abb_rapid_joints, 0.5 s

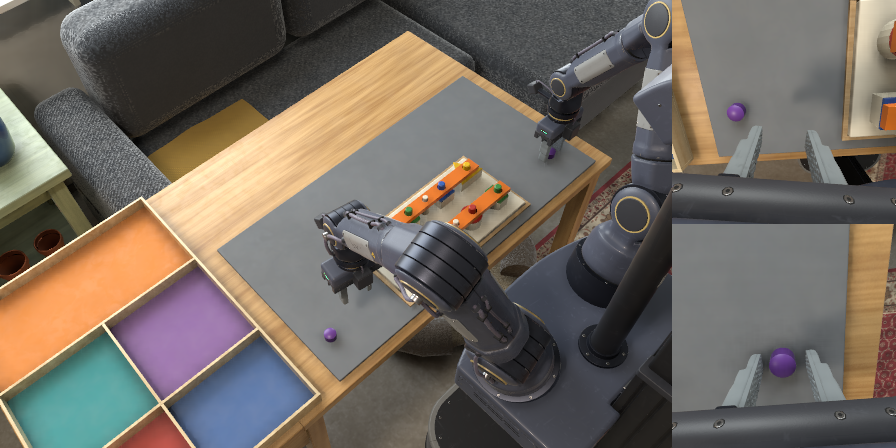R joints 9 23 -18 117 -20 34 -9, 364 -353 23, 0 0 -100, 0 -100 0, 44. L joints 10 10 3 120 -26 51 1, 358 280 113, 0 0 -100, -16 -99 0, 44. Torso joints 431. Base. Camera -159 672 1233, 48 -34 -81, -65 -75 -7
T_ROB_R: MoveAbsJ [9.4,23.1,-17.5,117.2,-20.3,33.6,-8.8], vmax, fine, tool0;
T_ROB_R: g_MoveTo 43.7;
T_ROB_L: MoveAbsJ [9.7,9.7,3.2,119.6,-26.5,51.2,1.2], vmax, fine, tool0;
T_ROB_L: g_MoveTo 43.7;
Set_torso [430.8];
Set_base [0.0,0.0,0.0];

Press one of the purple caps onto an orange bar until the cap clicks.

T_ROB_R: MoveAbsJ [9.4,23.2,-17.5,117.1,-20.3,33.5,-8.8], vmax, fine, tool0;
T_ROB_L: MoveAbsJ [16.7,10.9,-2.1,115.5,-24.3,49.6,-3.6], vmax, fine, tool0;
